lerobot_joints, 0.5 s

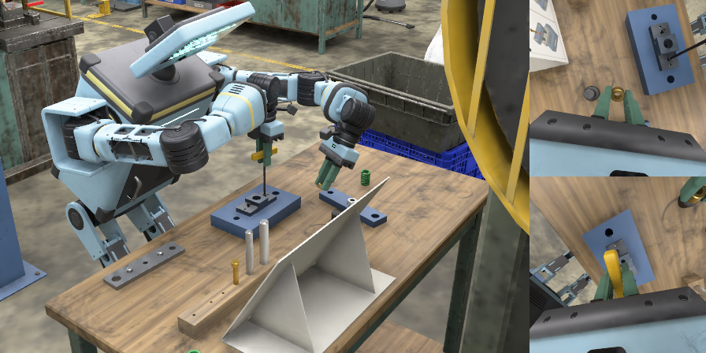R joints 126 2 -79 94 -82 100 -160, 412 68 163, 0 0 -100, 96 -28 0, 15. L joints 119 27 -83 70 115 -90 -76, 575 109 119, -24 -41 -88, -87 50 0, 22. Torso joints 383. Base. Camera 1330 -1248 940, -51 73 -46, 82 57 -1
{"right_j1.pos": 126.2, "right_j2.pos": 2.1, "right_j3.pos": -79.4, "right_j4.pos": 93.9, "right_j5.pos": -81.9, "right_j6.pos": 100.3, "right_j7.pos": -160.4, "right_grip.pos": 14, "left_j1.pos": 119.0, "left_j2.pos": 27.2, "left_j3.pos": -83.1, "left_j4.pos": 69.8, "left_j5.pos": 115.2, "left_j6.pos": -90.1, "left_j7.pos": -75.9, "left_grip.pos": 20, "t1.pos": 382.7, "forward.pos": 0.0, "left.pos": 0.0, "turn_left.pos": 0.0}

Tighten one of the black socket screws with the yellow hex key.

{"right_j1.pos": 127.7, "right_j2.pos": 2.3, "right_j3.pos": -80.2, "right_j4.pos": 94.1, "right_j5.pos": -80.9, "right_j6.pos": 99.5, "right_j7.pos": -160.4, "right_grip.pos": 0, "left_j1.pos": 119.9, "left_j2.pos": 27.3, "left_j3.pos": -82.8, "left_j4.pos": 69.9, "left_j5.pos": 115.4, "left_j6.pos": -90.6, "left_j7.pos": -75.5, "left_grip.pos": 0, "t1.pos": 376.7, "forward.pos": 0.0, "left.pos": 0.0, "turn_left.pos": 0.0}
